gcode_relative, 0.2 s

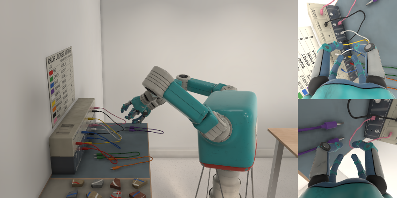R 573 -3 54, 71 29 -64, 68 -49 54, 35, tips 0 -24 123, 25 0 123, 0 24 124, -24 0 123. L 516 174 161, 77 0 -64, -46 -70 -55, 34, tips 0 24 123, 23 0 123, 0 -23 123, -24 0 124. Base. Camera -111 1371 650, 37 -88 -29, -92 -39 2

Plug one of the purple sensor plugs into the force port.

T1 G91 G1 X-7.1 Y10.3 Z-14.5 A-0.1 B0.0 C-0.8 S35.9
T2 G91 G1 X0.0 Y0.0 Z0.0 A0.0 B0.0 C0.0 S33.5
